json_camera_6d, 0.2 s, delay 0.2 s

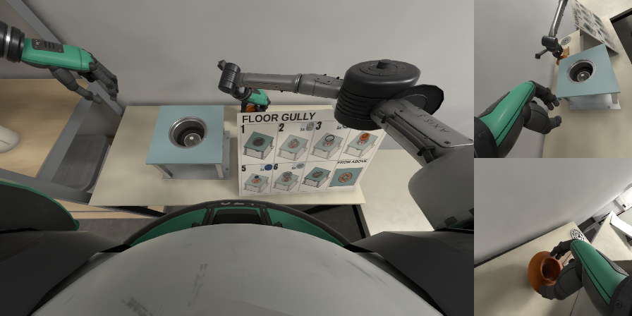R 67 -194 651, 0 43 90, 91 -38 18, 67, tips 15 6 124, 23 88 126, 6 88 125, -10 40 66, -22 39 59. L -341 -159 407, 0 43 90, -87 45 -21, 18, tips 15 -30 125, 24 -63 125, 7 -63 126, -10 -40 66, -22 -39 59. Base. Head 0 62. Camera 572, 0 -43 -90
{"right": {"position": [0.067, -0.194, 0.651], "rotation": [-0.423, -0.818, 0.390, 0.906, -0.383, 0.179], "gripper": 0.067, "thumb": [0.015, 0.006, 0.124], "index": [0.023, 0.088, 0.126], "middle": [0.006, 0.088, 0.125], "ring": [-0.010, 0.040, 0.066], "little": [-0.022, 0.039, 0.059]}, "left": {"position": [-0.341, -0.159, 0.407], "rotation": [0.494, 0.785, -0.374, -0.869, 0.446, -0.213], "gripper": 0.018, "thumb": [0.015, -0.030, 0.125], "index": [0.024, -0.063, 0.125], "middle": [0.007, -0.063, 0.126], "ring": [-0.010, -0.040, 0.066], "little": [-0.022, -0.039, 0.059]}, "base": [0.000, 0.000, 0.000], "head": [0.000, 1.080]}

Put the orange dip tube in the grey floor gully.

{"right": {"position": [0.067, -0.194, 0.651], "rotation": [-0.423, -0.818, 0.390, 0.906, -0.383, 0.179], "gripper": 0.052, "thumb": [0.015, 0.014, 0.124], "index": [0.023, 0.082, 0.126], "middle": [0.006, 0.079, 0.125], "ring": [-0.010, 0.040, 0.066], "little": [-0.021, 0.039, 0.059]}, "left": {"position": [-0.341, -0.159, 0.407], "rotation": [0.494, 0.785, -0.374, -0.869, 0.446, -0.213], "gripper": 0.018, "thumb": [0.015, -0.030, 0.125], "index": [0.024, -0.064, 0.125], "middle": [0.007, -0.063, 0.126], "ring": [-0.010, -0.040, 0.066], "little": [-0.021, -0.039, 0.059]}, "base": [0.000, 0.000, 0.000], "head": [0.001, 1.079]}
